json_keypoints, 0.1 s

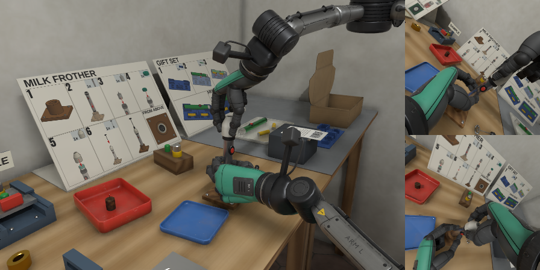R 531 30 170, 1 0 -100, 94 -34 1, 21, tips 18 29 124, 23 64 125, 3 66 125, -10 43 56, -22 42 51. L 526 39 90, 62 -76 -18, -77 -64 1, 14, tips 14 -30 124, 24 -60 126, 9 -60 125, -10 -43 56, -22 -41 51. Base. Camera 196 570 383, 56 -75 -34, -81 -59 -2
{"right": {"points": [528.8, 29.7, 289.7, 511.1, 36.6, 169.5, 549.9, 22.8, 170.0], "thumb": [18.1, 28.9, 124.2], "index": [22.9, 64.0, 125.1], "middle": [3.0, 66.2, 125.0], "ring": [-10.5, 42.8, 56.2], "little": [-21.9, 41.8, 50.7]}, "left": {"points": [451.1, 129.9, 110.9, 512.9, 27.7, 89.9, 539.2, 49.4, 89.7], "thumb": [13.8, -30.5, 123.8], "index": [23.7, -59.8, 125.9], "middle": [8.7, -59.5, 124.7], "ring": [-10.3, -43.2, 55.7], "little": [-21.9, -41.4, 50.7]}, "base": [0.0, 0.0, 0.000]}

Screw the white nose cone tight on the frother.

{"right": {"points": [530.0, 29.1, 289.5, 519.9, 33.3, 169.3, 543.4, 25.1, 169.7], "thumb": [25.1, 68.9, 105.2], "index": [20.4, 44.3, 117.7], "middle": [5.6, 44.8, 115.2], "ring": [-10.7, 43.1, 56.1], "little": [-21.5, 41.8, 50.6]}, "left": {"points": [451.3, 129.7, 110.6, 518.4, 32.0, 89.6, 534.0, 44.8, 89.5], "thumb": [20.2, -64.1, 108.9], "index": [19.9, -38.3, 116.3], "middle": [5.7, -43.9, 116.8], "ring": [-10.7, -42.6, 56.1], "little": [-21.1, -40.6, 51.2]}}
